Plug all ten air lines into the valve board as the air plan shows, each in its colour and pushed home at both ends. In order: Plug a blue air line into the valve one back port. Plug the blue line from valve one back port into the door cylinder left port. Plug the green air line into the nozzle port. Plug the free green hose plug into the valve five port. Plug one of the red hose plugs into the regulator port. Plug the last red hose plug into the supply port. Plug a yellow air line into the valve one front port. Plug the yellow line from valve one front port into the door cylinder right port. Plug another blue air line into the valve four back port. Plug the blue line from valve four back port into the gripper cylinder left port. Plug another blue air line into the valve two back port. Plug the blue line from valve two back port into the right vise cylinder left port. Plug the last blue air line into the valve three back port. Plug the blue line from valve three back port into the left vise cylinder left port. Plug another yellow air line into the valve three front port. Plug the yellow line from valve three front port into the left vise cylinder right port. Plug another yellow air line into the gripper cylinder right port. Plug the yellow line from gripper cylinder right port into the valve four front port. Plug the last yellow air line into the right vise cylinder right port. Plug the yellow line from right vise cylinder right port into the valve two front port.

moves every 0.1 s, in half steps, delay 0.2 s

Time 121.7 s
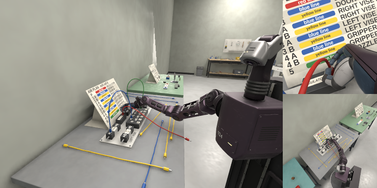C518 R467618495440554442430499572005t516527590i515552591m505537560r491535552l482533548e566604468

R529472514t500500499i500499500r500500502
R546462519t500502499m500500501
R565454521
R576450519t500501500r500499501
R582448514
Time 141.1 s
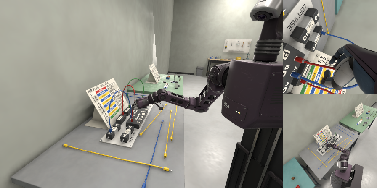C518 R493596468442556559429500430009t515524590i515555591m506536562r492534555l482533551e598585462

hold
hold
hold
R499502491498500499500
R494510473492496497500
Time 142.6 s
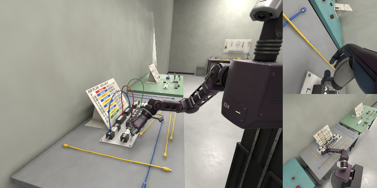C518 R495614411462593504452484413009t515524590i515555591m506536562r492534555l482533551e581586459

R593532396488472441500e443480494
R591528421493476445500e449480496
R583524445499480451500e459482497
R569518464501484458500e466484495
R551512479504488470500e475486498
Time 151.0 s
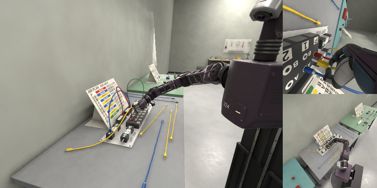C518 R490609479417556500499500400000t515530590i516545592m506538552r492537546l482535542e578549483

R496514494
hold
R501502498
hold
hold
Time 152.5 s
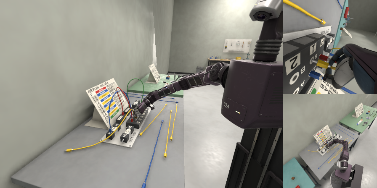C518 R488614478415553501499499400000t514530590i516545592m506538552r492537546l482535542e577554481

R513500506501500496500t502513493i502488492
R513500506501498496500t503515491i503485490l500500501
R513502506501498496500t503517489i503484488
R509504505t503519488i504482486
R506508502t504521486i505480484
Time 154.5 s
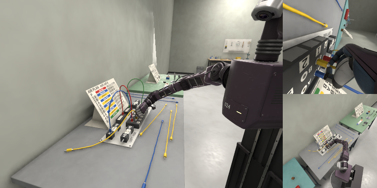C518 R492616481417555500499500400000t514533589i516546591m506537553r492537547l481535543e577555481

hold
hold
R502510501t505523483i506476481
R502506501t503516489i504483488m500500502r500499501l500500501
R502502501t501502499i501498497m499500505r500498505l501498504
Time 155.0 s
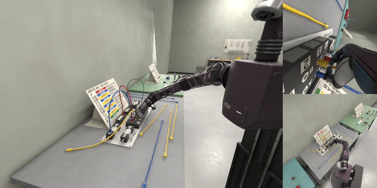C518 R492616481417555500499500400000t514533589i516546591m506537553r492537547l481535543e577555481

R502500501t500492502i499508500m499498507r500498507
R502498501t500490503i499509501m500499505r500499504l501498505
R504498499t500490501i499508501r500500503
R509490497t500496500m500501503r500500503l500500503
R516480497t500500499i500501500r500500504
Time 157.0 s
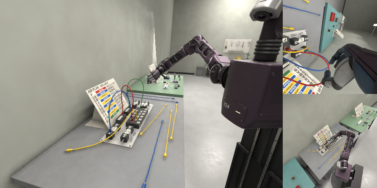C518 R512556491417556501499500400009t514524590i515555592m505537562r492534556l482533550e589493481

R502490501
hold
hold
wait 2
R499500496
hold
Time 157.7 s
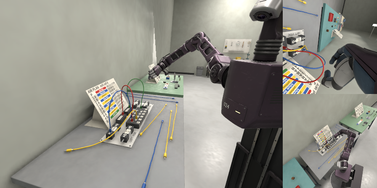C518 R513551492417556501499500400009t514524590i515555592m505537562r492534556l482533550e591489479

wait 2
B500500502
B500500509
B501499519
B502498529
B502498538
B503498547
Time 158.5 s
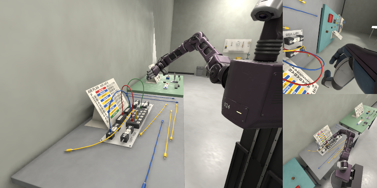C518 R509551489417556497503500400009t514524590i515555592m505537562r492534556l482533550e588489479

B503497554
B503497561
B504497569
B504497574
B504496577
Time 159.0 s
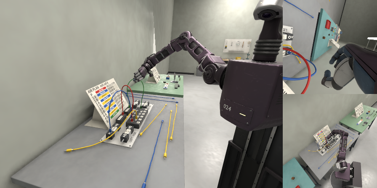C518 R487551467419556481523500403009t514524590i515555592m505537562r492534556l482533550e568489473

B505496581
B505496582
B505496583
B504496581
B504497579
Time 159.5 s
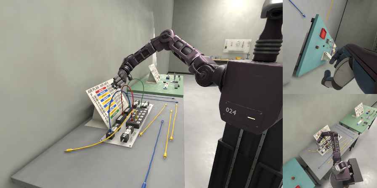C518 R462551426428556459550500413009t514524590i515555592m505537562r492534556l482533550e538489456

B504497575
B504497570
B504497565
B504497559
B503497551
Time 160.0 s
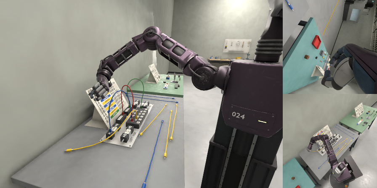C518 R451551383442556440572500431009t514524590i515555592m505537562r492534556l482533550e515489432

B502498543
B501499534
B501499524
B501499513
hold
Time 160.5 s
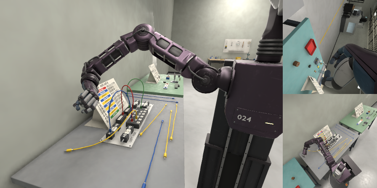C518 R450551356453556432582500443009t514524590i515555592m505537562r492534556l482533550e505489414

hold
hold
hold
hold
hold
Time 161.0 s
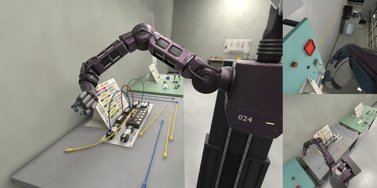C518 R450551354454556431583500444009t514524590i515555592m505537562r492534556l482533550e504489412

R503502499
R503512499e498516499
R503528499e498532499
R501544498e498548499
R501554498e496556501
R503558499e496558501
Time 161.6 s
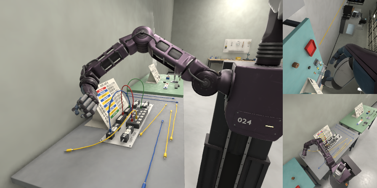C518 R450555355454556431583500444009t514524590i515555592m505537562r492534556l482533550e504491412

R503554499e497554501
R503548499e497552501
R503544497e498550499
R503544499e498550499
R503544499e498548499
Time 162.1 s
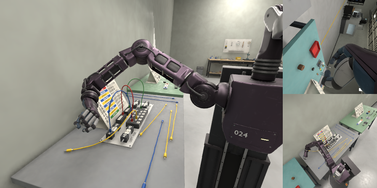C518 R450568355454556431583500444009t514524590i515555592m505537562r492534556l482533550e503504412

R501534498e501542498
R501518498e501528498
hold
hold
hold
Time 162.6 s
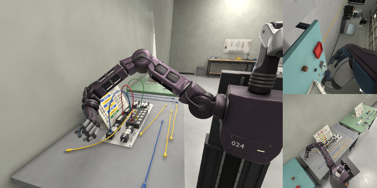C518 R450576354454556431583500444009t514524590i515555592m505537562r492534556l482533550e504514412

R503502499
hold
hold
R496502501501506498500
R480504504501516496500
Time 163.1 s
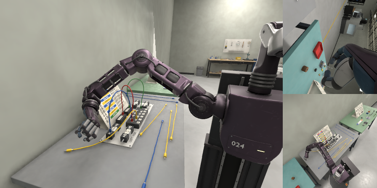C518 R450576354454556431583500444009t514524590i515555592m505537562r492534556l482533550e504514412

R459510510501530492500e494520511
R439514518500546487500e494526517
R424518527497562482500e493532521
R410522538495576475500e494534519
R400528549489588469500e491544520
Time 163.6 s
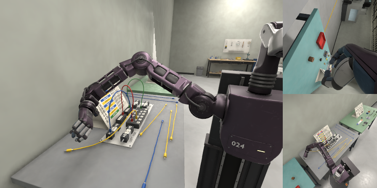C518 R440578358443560444568495426009t514524590i515555592m505537562r492534556l482533550e503517413

R393534564482600465500e489550520
R393538576473610460500e487556519
R400546587466616455500e487560515
R411552593456622454500e485562508
R424560597449628456500e484566503
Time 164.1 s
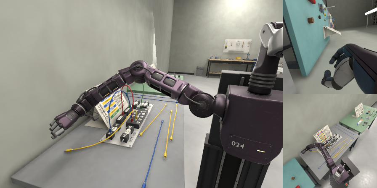C518 R415587373435575485491473404009t514524590i515555592m505537562r492534556l482533550e501527418

R443566595446628459500e485566499
R462572591443630462500e482564490
R479572582444628467500e480564483
R495572572448626472500
R513570557452620478500
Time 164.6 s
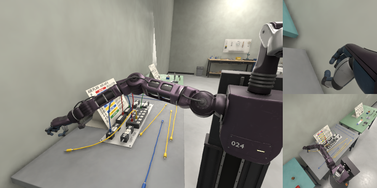C518 R400603397463593502409465480009t514524590i515555592m505537562r492534556l482533550e497541418

R527562545459612482500
R536552531466604487500
R541544522475594487500
R542536512482582490500
R540528505487568494500
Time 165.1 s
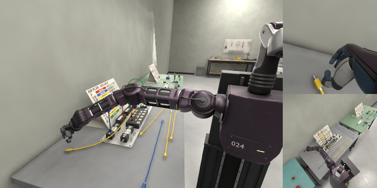C518 R405619409478597493431489572009t514524590i515555592m505537562r492534556l482533550e493553412

R535518501491554495500
R528512499495540496500e490512478
R518506497497524497500
hold
hold
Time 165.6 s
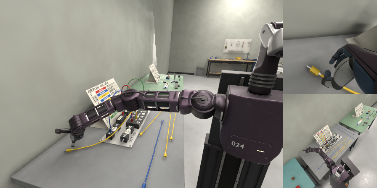C518 R413624410479598494472500596009t514524590i515555592m505537562r492534556l482533550e491558407

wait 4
R504496501
hold
hold
hold
R499508496
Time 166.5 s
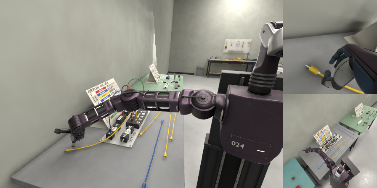C518 R413624410480598494474500597009t514524590i515555592m505537562r492534556l482533550e491558406

R497520491
R494532487
R492540487
R495538490502498501500
R498530493
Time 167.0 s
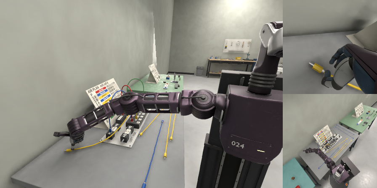C518 R412629409480598494474500597009t514524590i515555592m505537562r492534556l482533550e490561403

R501516496
R503508499500500500500
hold
hold
hold
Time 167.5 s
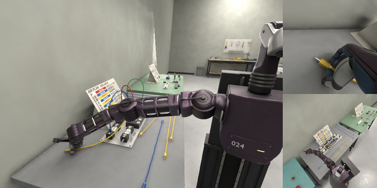C518 R411635408480598495473500596009t514524590i515555592m505537562r492534556l482533550e489567398

Rt500504500i500495500
hold
Ri501495500
Rt500502500i501495500
Ri501495500
Rt500499499i500498499
Rt501503498i501496497m500500498r500500498l500500498
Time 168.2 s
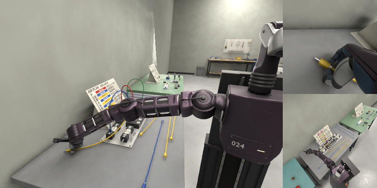C518 R411635408480598495473500596003t514528590i515550592m505537562r492534556l482533550e489567398

Rt501507496i501493495m500500497
Rt501507497r500500497l501500498
Rt500504499i500496499m500500497l501501498
Rt500503500i500497500r500500498
Rm500500497r500500498l500500498
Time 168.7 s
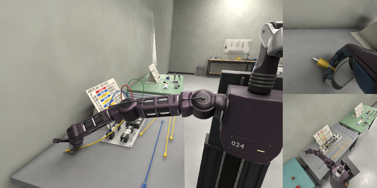C518 R411635408480598495473500596000t515529589i516546590m505537560r492534554l482533548e489567398

Rt501504499i501496499r500500498l500500498
Ri501495498m500500497r500500498
R503496499t501508497i502493496r500500498l500500498
R503494499t501512495i502489494r500501498l500501498
R503484499t501512494m500501498
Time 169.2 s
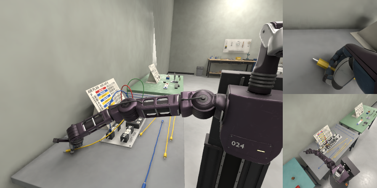C518 R411635408480598495473500596000t515529590i516546592m505537556r492534551l482534545e489567398

R504472501502496501500i501489493r499501498
R505462504505488497500
R505460510509480497500l500500499
R506462513512472496500r500501499
R508464515516466495500
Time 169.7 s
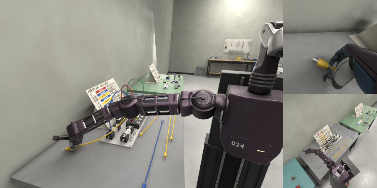C518 R411630408481598496470498595000t514530590i516545591m505538553r491535548l482535543e490563401

R511466516517464493500
R514468515517464493500
R519470513517462493500
R523470512517462493500
R528470509517464493500
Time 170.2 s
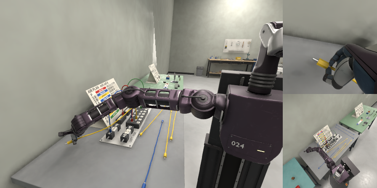C518 R413622412486599504445489583000t515530590i516545591m505538553r491536547l482535543e493555411

R535470507519464494500
R542472506519464494500e529462541
R551474504520464492500e533458540
R563476502518464491500t502513494i503488493
R573476501520464490500t502515492i503486491
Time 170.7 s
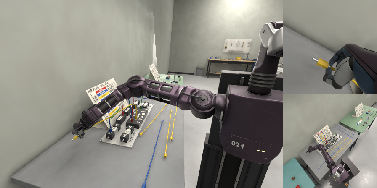C518 R420615415488598516422481560000t515530590i516545591m505538553r492536547l482535543e498544421

R583476502521466488500t503517490i504484489
R589476506521470486500t503519488i504482487
R596476515525472483500t503521486i505481485
R600474522527476482500t503523484i505479482
R601474533530480478500i505479483
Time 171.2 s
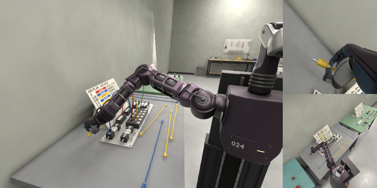C518 R438609416489595529407480531000t515530590i516545591m505538553r491536547l482535543e508531429

R600474541531484476500
R594476552533488477500
R584480559535490478500
R568488569536490480500
R548496577535486484500
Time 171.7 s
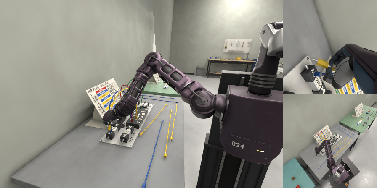C518 R462603426498586550401491511000t515531590i516545591m505538553r492536547l482535543e520516432

R523504583533480490500t503521486i505480484
R499512586531474495500t503517490i504483488m500500499r500501499l500501500
R478522585529472501500t502513493i503487492m500501498l500501499
R462528584526470504500t502515492i503485491m500500499
R459526573520472504500t502517490i504483488
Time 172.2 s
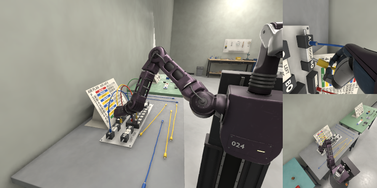C518 R471602446497569573400501495000t515531590i516545591m505538553r492536547l482535543e524511432

R465520554515478505500t503520488i505481486m500500501l500500501
R477510530509486503500t503522486i505480484
Rt504523484i506478482
R498500499t503520487i505481485
Rt502515492i503485490m500500499l500500499
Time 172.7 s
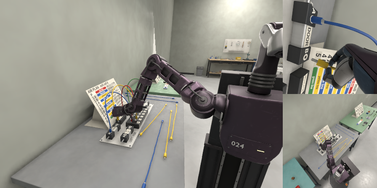C518 R462607462480556580403500475000t515531590i516545592m505538552r492537546l481536542e522520436

Rt501511494i502488493
hold
Rl501500500
R499498497
R497498497
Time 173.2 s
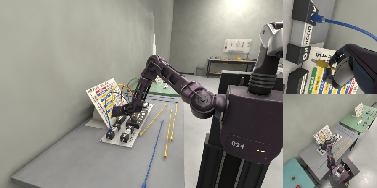C518 R462608463479556580403500475000t515530590i516545592m505538552r492537546l481536542e522520437

hold
hold
hold
hold
R497504501
R492512504499500502500
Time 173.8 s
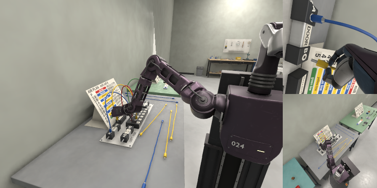C518 R461608463479556580403500475000t515530590i517545592m505538551r492537546l482536542e522520437

R489518507
R490522505
R493518502
R498510499
R501504498
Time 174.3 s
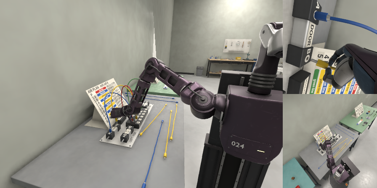C518 R459611464479556580403500475000t515530590i517545592m505538551r492537546l482536542e520524437

hold
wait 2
R501500498
R501504498
R501510498
R501510498
